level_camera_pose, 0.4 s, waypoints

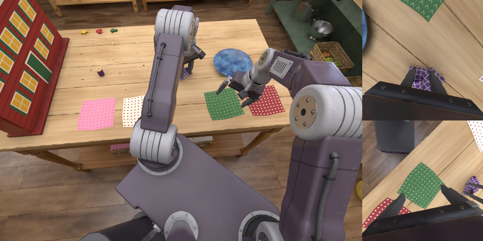R 215 606 405, -17 97 20, -89 -24 40, 110. L 23 679 604, -3 100 -1, -83 -3 -55, 40. Camera 698, 0 90 44, 100 0 0
R554651351483597520411476540110 L506670401497600499417497445040

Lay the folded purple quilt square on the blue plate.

L507672402495600498417495445042
